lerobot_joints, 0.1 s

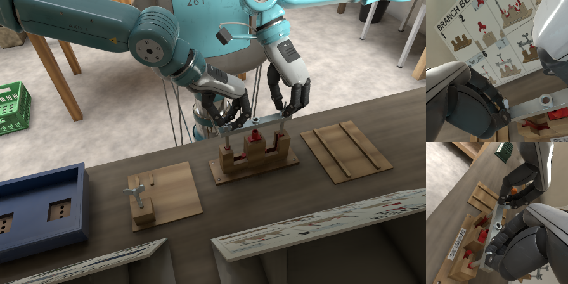R joints 102 37 -109 110 97 -38 -12, 424 -54 158, 0 -1 -100, 19 98 -1, 1, tips 14 38 122, 20 49 123, 3 59 124. L joints 87 21 -94 120 49 -108 120, 423 73 159, 1 0 -100, -91 -41 -1, 3, tips 17 -37 122, 21 -59 124, 4 -51 124. Torso joints 359. Base. Camera 856 -161 565, -68 12 -72, 24 97 -6
{"right_j1.pos": 101.8, "right_j2.pos": 37.5, "right_j3.pos": -109.0, "right_j4.pos": 109.8, "right_j5.pos": 97.4, "right_j6.pos": -38.1, "right_j7.pos": -11.9, "right_grip.pos": 1, "right_thumb_x.pos": 13.9, "right_thumb_y.pos": 38.4, "right_thumb_z.pos": 121.6, "right_index_x.pos": 20.4, "right_index_y.pos": 49.0, "right_index_z.pos": 123.1, "right_middle_x.pos": 2.9, "right_middle_y.pos": 59.4, "right_middle_z.pos": 124.2, "left_j1.pos": 87.5, "left_j2.pos": 20.9, "left_j3.pos": -93.8, "left_j4.pos": 120.3, "left_j5.pos": 48.8, "left_j6.pos": -108.3, "left_j7.pos": 119.5, "left_grip.pos": 3, "left_thumb_x.pos": 16.6, "left_thumb_y.pos": -37.0, "left_thumb_z.pos": 122.0, "left_index_x.pos": 20.8, "left_index_y.pos": -59.1, "left_index_z.pos": 124.3, "left_middle_x.pos": 3.6, "left_middle_y.pos": -51.5, "left_middle_z.pos": 124.1, "t1.pos": 358.8, "forward.pos": 0.0, "left.pos": 0.0, "turn_left.pos": 0.0}

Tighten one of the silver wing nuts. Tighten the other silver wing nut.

{"right_j1.pos": 101.8, "right_j2.pos": 38.4, "right_j3.pos": -108.5, "right_j4.pos": 116.3, "right_j5.pos": 73.9, "right_j6.pos": -40.1, "right_j7.pos": 23.8, "right_grip.pos": 0, "right_thumb_x.pos": 19.4, "right_thumb_y.pos": 65.5, "right_thumb_z.pos": 107.2, "right_index_x.pos": 19.5, "right_index_y.pos": 31.2, "right_index_z.pos": 113.5, "right_middle_x.pos": 4.2, "right_middle_y.pos": 47.5, "right_middle_z.pos": 118.4, "left_j1.pos": 89.7, "left_j2.pos": 27.8, "left_j3.pos": -96.0, "left_j4.pos": 125.6, "left_j5.pos": 45.2, "left_j6.pos": -94.8, "left_j7.pos": 103.2, "left_grip.pos": 0, "left_thumb_x.pos": 17.6, "left_thumb_y.pos": -56.1, "left_thumb_z.pos": 114.4, "left_index_x.pos": 20.2, "left_index_y.pos": -42.1, "left_index_z.pos": 117.7, "left_middle_x.pos": 4.7, "left_middle_y.pos": -43.0, "left_middle_z.pos": 119.9, "t1.pos": 357.3, "forward.pos": 0.1, "left.pos": 0.0, "turn_left.pos": 0.0}
